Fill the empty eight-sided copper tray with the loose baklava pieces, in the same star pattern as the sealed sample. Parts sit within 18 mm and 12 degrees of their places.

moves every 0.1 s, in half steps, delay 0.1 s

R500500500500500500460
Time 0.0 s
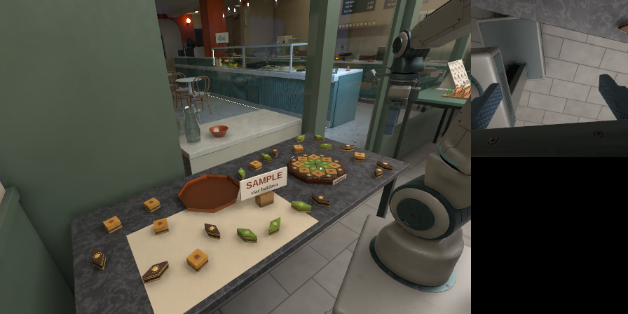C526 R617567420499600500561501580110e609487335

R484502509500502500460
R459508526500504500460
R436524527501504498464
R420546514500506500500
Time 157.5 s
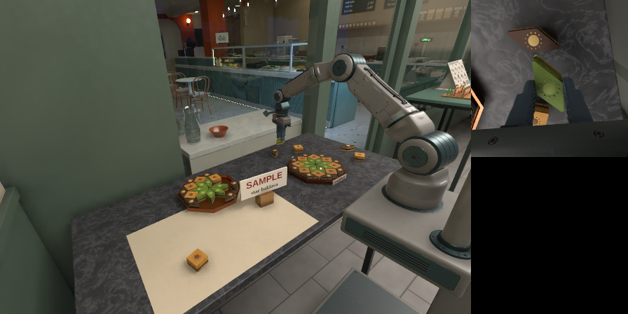C526 R554621540500600500463500593030e599526473

R422492421498494499500
R422494421500494500500
R422496421499494502500
R422496421499494502500
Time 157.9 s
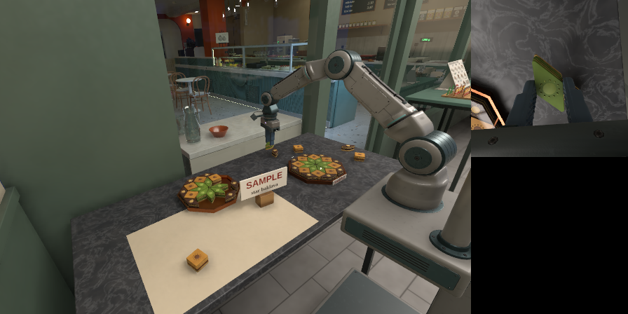C526 R535620520500600500459500591030e591523465

R422498421500494500500
R422498421500494500500
R422498421500494500500
R422498421500494500500
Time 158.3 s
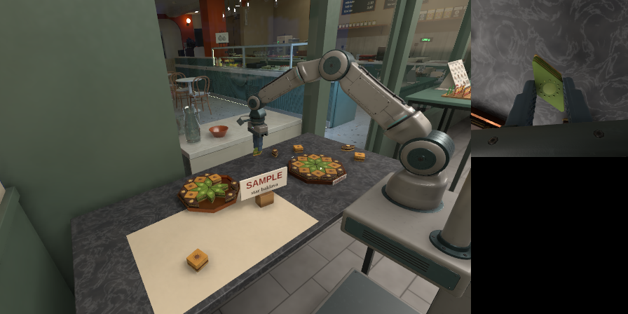C526 R520619506500600500455500590030e583523458

R422500421500494500500
R422502421499494502500
R424504421499494502500
R424506421500494500500
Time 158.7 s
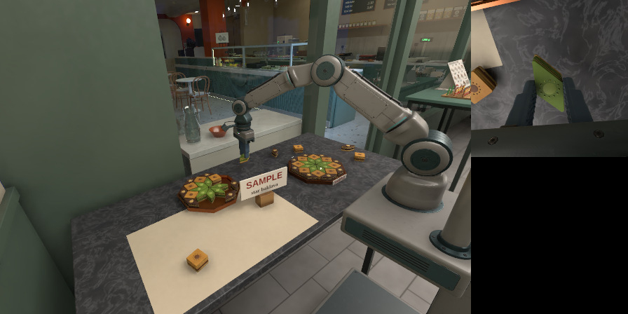C526 R501619487500600500451500587030e574526450

R422508421500494500500
R422510421500494500500
R426512425
R432514432499496502500
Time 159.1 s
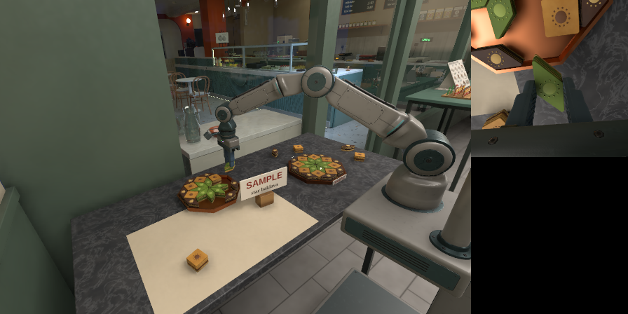C526 R485621470500600500447500585030e564534443

R446516444499496502500
R461514462500496500500
R479508480
hold
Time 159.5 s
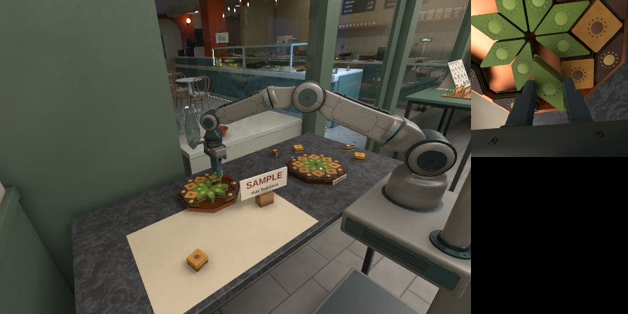C526 R472624458500600500445500583030e555544437

hold
hold
hold
hold
R500504500500498500500
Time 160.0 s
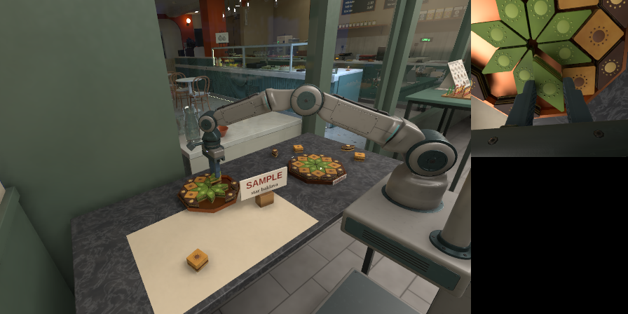C526 R472624457500600500445500583030e555545436

R501510498
R501516498500498500500
R500518500
R502522501
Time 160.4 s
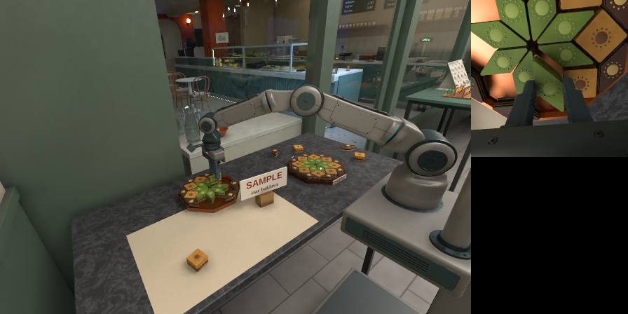C526 R472626456500600500443500582030e554546436

R500522500
R498520499
R495518497
hold
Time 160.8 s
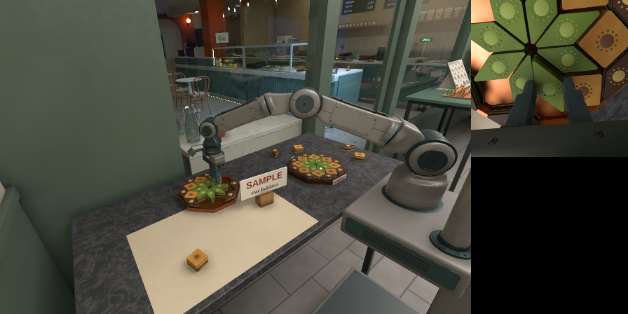C526 R471631456500600500443500582030e554548437

hold
R500498500
hold
R500500500500500500514
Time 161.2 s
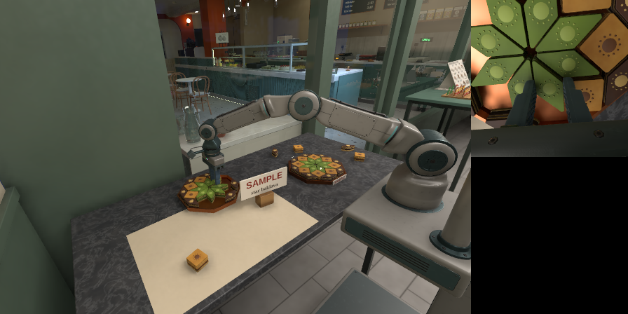C526 R471632456500600500443500582030e553549436

R501498498500500500505
hold
R500500500
R500498500
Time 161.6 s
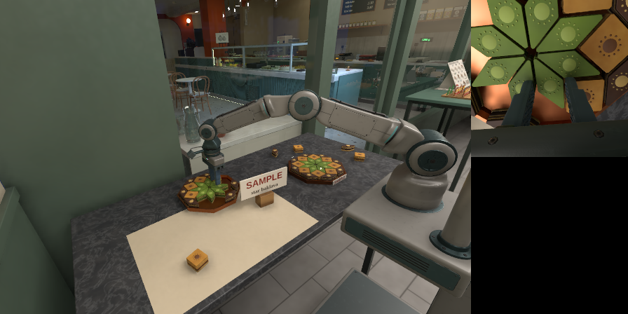C526 R471632456500600500443500582035e553549436

R502480501
R507462504
R536460517
R571470533500502500500
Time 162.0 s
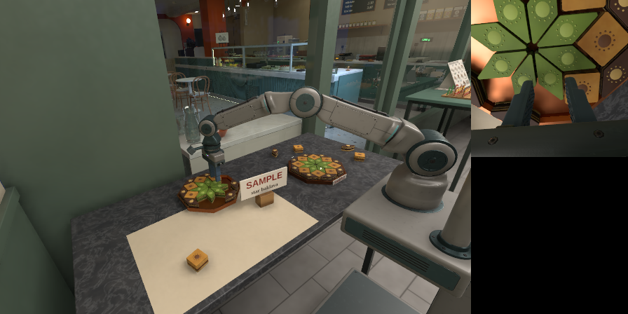C526 R472627456500600500443500582035e554547436

R593476542500504500500
R598482545500504500509
R600488546
R600490546500502500500
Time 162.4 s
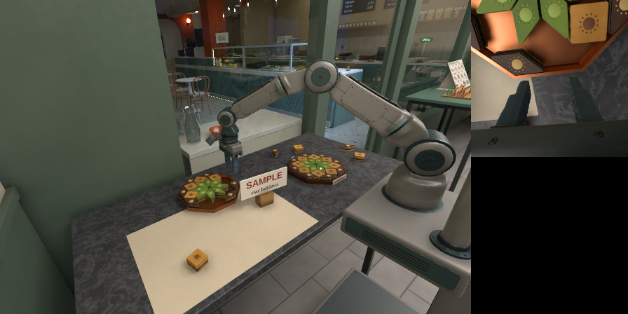C526 R492623465499600500445500584044e566529441

R600490546500504500500
R600492546
R600494546499502497500
R602496547499504497500
